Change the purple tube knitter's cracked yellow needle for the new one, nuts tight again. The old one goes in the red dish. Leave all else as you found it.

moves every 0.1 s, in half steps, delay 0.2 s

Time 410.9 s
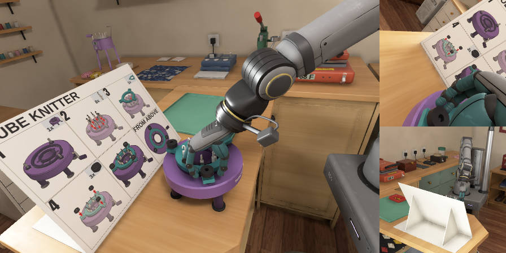C531 R501575331502600500400502503036t513515604i518564606m504563605e599500339

R498496501498386501500
R497496500497376503500
R497496500497372503500
R498498501496370501500
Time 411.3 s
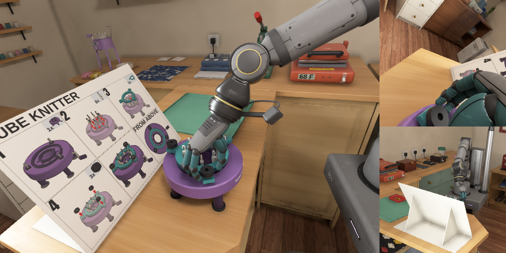C531 R501574332502600502413503451036t513515604i518564606m504563605e595501341

R500498503497374500500
R501500504497408500500
hold
hold
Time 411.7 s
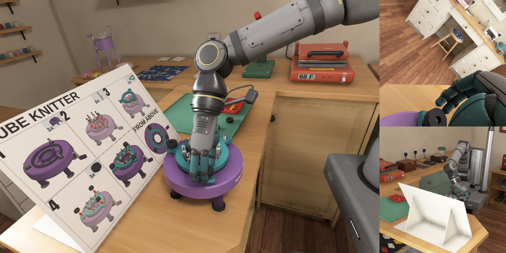C531 R501574332500600502467502406036t513515604i518564606m504563605e581506344

R501500502500494500500
hold
hold
Rt500506500i500494500m500495500
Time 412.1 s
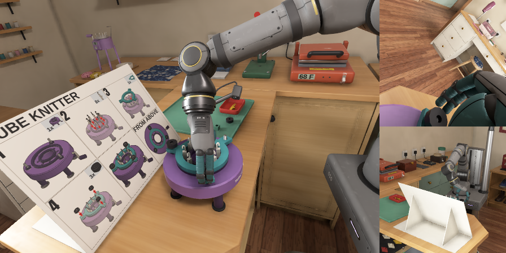C531 R501574332500600501488501401036t513515604i518564606m504563605e576509345

hold
Ri500494500m500495500
Rt500505500i500494500m500495500
Rt500504500i500494500m500495500
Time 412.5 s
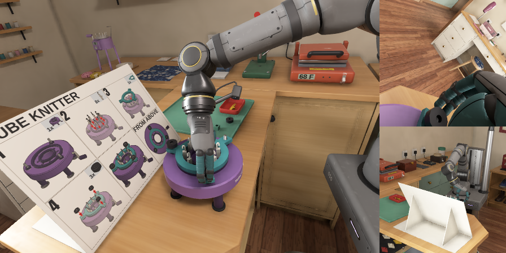C531 R501574332500600501489501401027t513520604i518559606m504559605e576509345

Rt500504500i500499499m500495500
R501500502500522500500t500506498i500494498m500499499
R501500502500560500500t501514496i500489497m500497498
R500500500500596500500t502520493i499485495m500495497
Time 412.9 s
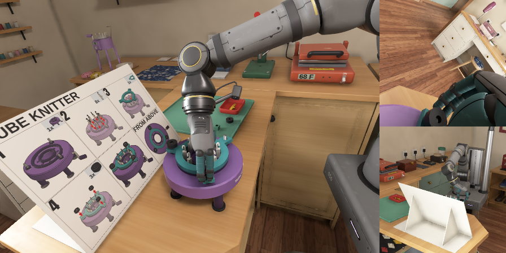C531 R501574332500600501488501401022t513521605i518557606m504556606e576509345

R500498500500620500500m500494498
R500498500500626500500i499486495m500494498
R498498501498624501500t504520494
R498498501500616503500
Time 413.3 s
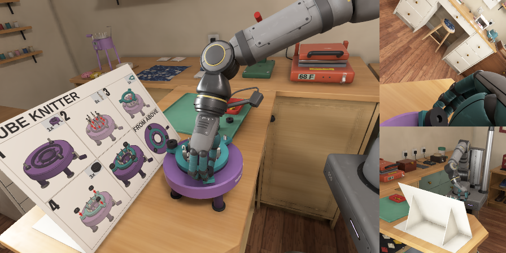C531 R501574332501600501440502420020t512523604i518555605m503555604e585504343

R498498501500604503500
R498498501500592503500
R498500501500584503500
R498500501500580503500
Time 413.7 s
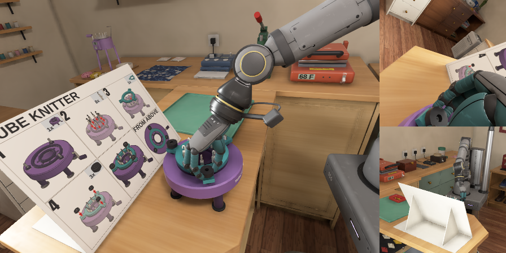C531 R501574332502600501404502472019t512524604i518556605m503555605e597501341

R497500503501580502500
R497498503501580502500
R497498503501582502500
R497498503501572502500
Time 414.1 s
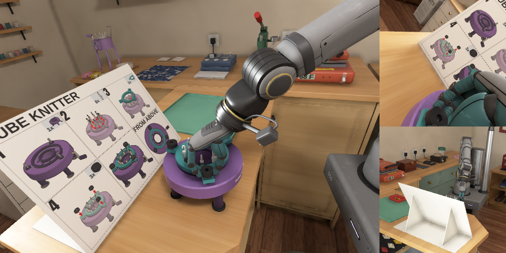C531 R500574332501600499401501516019t512524604i518556605m503555605e600500339

R497498503503550500500
R498500504503526500500
hold
Rt505519493i499485495
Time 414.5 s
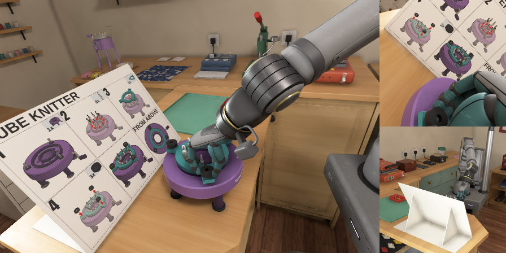C531 R500574332500600499414501550019t512524604i518556605m503555605e596501337

hold
Rt504517495i499487496m500496499
Rt501507499i499495499m500498500
Rt499500500i500501500m500501500
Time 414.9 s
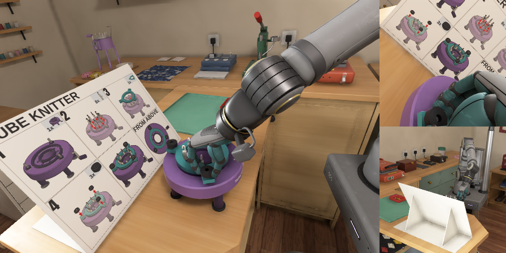C531 R500574332500600500415500552019t513523604i519555605m503555604e596501336

Rt499499500i500501500m500502500
Rt500499500i500502500m500502500
Rt500498500i500502500m500503500
Rt500496500i500505500m500505500
Rt500493500i500506500m500506500
Rt500495500i499504500
Ri499502500
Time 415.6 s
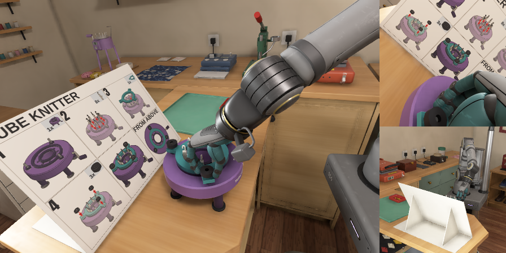C531 R500574332500600500415500553027t512520605i519559605m503559605e596501336

R498498501
Rt501500500
R498498501500498500500
R500500500500474500500
R502500499499440498500
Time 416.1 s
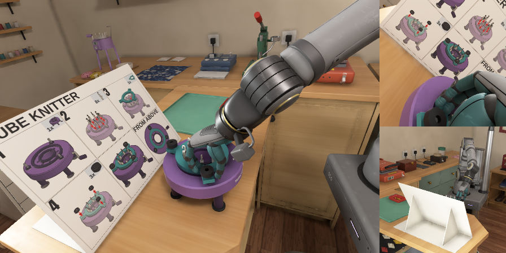C531 R500574332500600500415500552036t512515605i518563605m503563605e596501336

R503500500499416498500
R503498503500408500500
R501496504500410503500
R498496504500410503500
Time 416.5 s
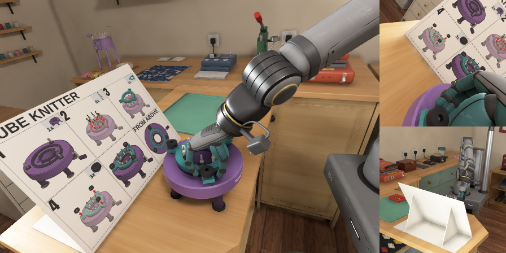C531 R500575331502600500403502523036t513515605i518563605m503563605e598500338

R498496504500408503500
R497498503498398501500
R497498500498388501500
R496498498498378501500e427520506
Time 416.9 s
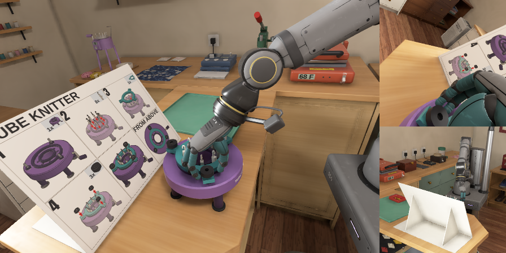C531 R501574332502600501404502473036t513515605i518563605m503563605e599500340

R497498500497372503500
R500498500497368503500
R501498502497372500500
R503500503497406500500
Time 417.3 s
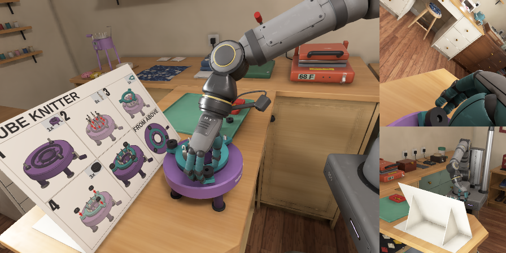C531 R501574332501600502441502419036t513515605i518563605m503563605e589503342

R501500504499446498500
hold
hold
hold
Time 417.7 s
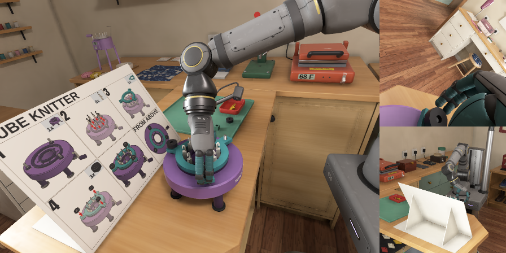C531 R501574332500600501487501401036t513515605i518563605m503563605e576509344

R500500500
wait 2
R500500500
R499500498
hold
R500500500
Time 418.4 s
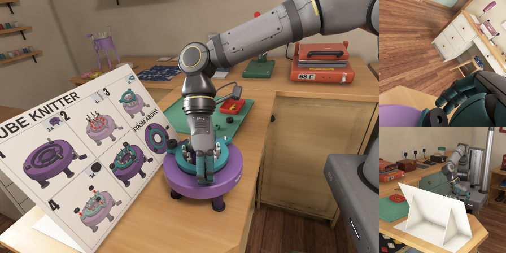C531 R501574332500600501488501401036t513515605i518563605m503563605e576509344

hold
hold
Rt500503500i500497500m500498500
Rt500505500i500495500m500496500
Rt500505500i500495500m500496500
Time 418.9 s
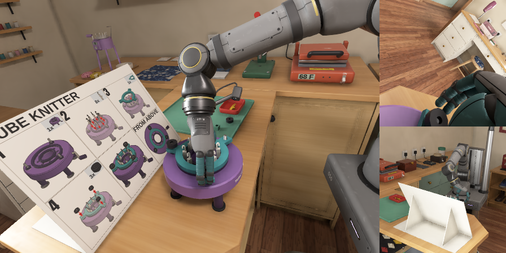C531 R501574332500600501488501401036t513515605i518563605m503563605e576509344

Rt500505500i500494500m500496500
Rt500504500i500494500m500496500
Rt499500500i500494500m500496500
Rt500499500m500496501
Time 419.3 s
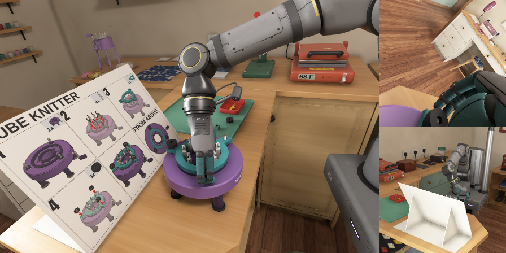C531 R501574332500600501488501401025t513520605i518557606m503559605e576509344

Ri500500499m500496501
R498500501500504500500m500495500
R498500501500536500500t500502499i500497499m500499499
R498500501500576500500t500510498i500492498m500498498
R500500503500608500500t501518495i499488497m501495497
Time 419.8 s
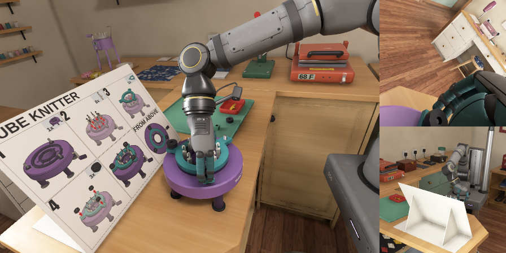C531 R501574332500600501488501401023t513519605i518555605m503554606e576509344

R500500503500622500500t501517496
R500500503498626501500t502517496i499489497m500494498
R500500503500622503500t502519495i499487496m500493498
R500500503500612503500t503520494i499486495m500492497
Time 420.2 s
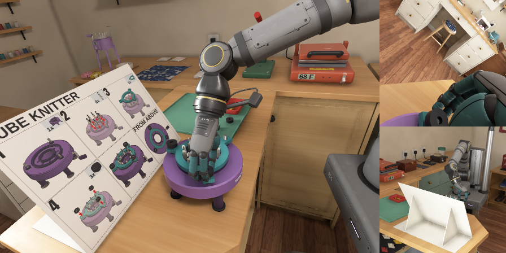C531 R501575331501600501442502419020t512521604i518553605m504554605e586504342

R500500503500598503500i499485495
R498500501500588503500
R500500500500582500500t502518494
R500500500500580500500
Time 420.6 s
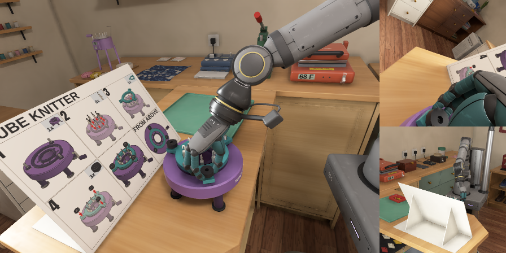C531 R500575331501600501405502470019t513523604i518554606m503555605e597500340

R501500502501580502500
R500500503501582502500
R500498503501582502500
R500498503503564500500
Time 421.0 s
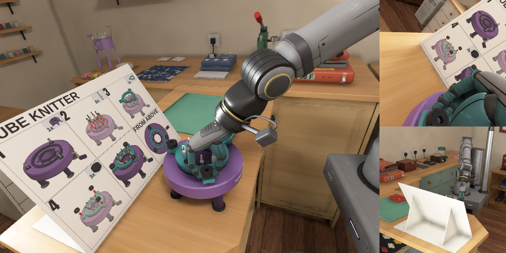C531 R500575331501600499401501515019t512523604i518554606m503555605e599500339

R500498503503538500500
hold
hold
hold
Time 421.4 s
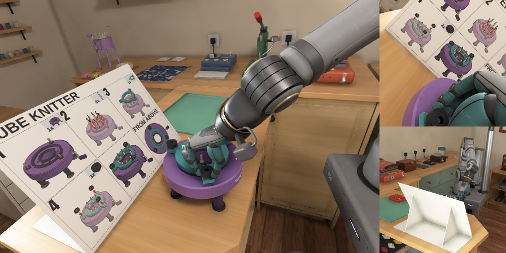C531 R499574331500600499414501550019t512523604i518553606m503555605e596501336

hold
Rt502512497i499490497m501494498
Rt500503499i500498499m500499499
Rt500499500i500501500m500501500
Rt500499500i500501500m500501500
Rt500498500i500501500m500502500
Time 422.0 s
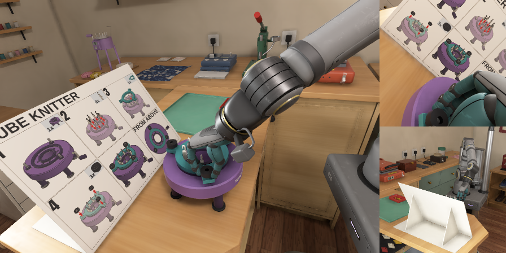C531 R499574331500600499415500552021t512522604i518554606m503556605e596501336

Rt500498500i500502500m500502500
Rt500493500i500509500m500507500
Rt501494500i500510499
Rt501496500i500507499
Ri500501499
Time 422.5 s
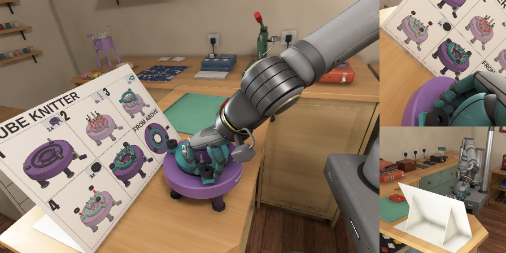C531 R500574331500600500415500552031t512517604i518561606m503561606e596501336

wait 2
R500498503500490500500
R501498502500460500500
R501500502500430500500
R501500502500414500500
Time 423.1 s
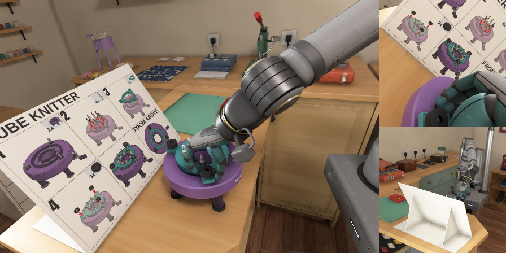C531 R500574331500600500414500551037t513515604i518564605m503564606e596501336

R501498502500410500500
R500498503500410500500
R498496504501410502500
R498498504500404503500
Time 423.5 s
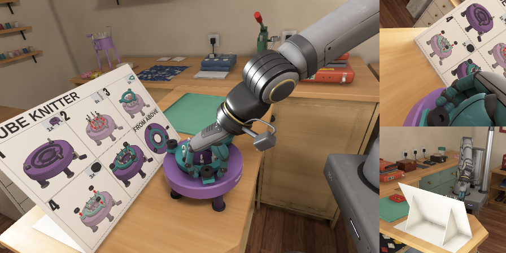C531 R500575331502600500401502512037t513515604i518564605m503564606e599500339

R497496503498394501500
R498496501498382501500
R497496500497374503500
R500498500497370503500
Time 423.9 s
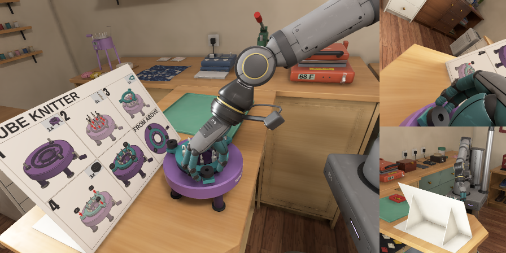C531 R501575332502600502408503461037t513515604i518564605m503564606e596501340

R500500500496368501500e400544510
R501500502497384500500
R501502504499422498500
R503500503499460498500
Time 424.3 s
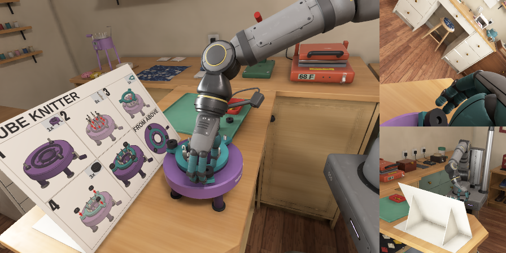C531 R501574331500600502456502410037t513515604i518564605m503564606e583505343

hold
R501500502
hold
Rt500502500m500497499
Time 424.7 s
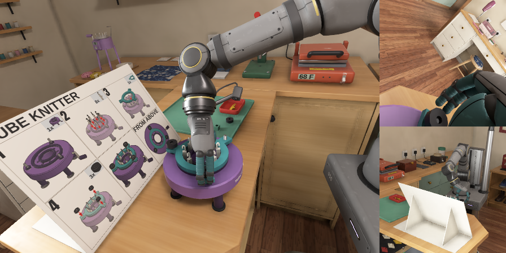C531 R501574332500600501488501401037t513515604i518564605m503564606e576509343

Rt500505500i500496500m500494499
hold
Rt500504500i500496500m500495500
Rt500504500i500496500m500496500
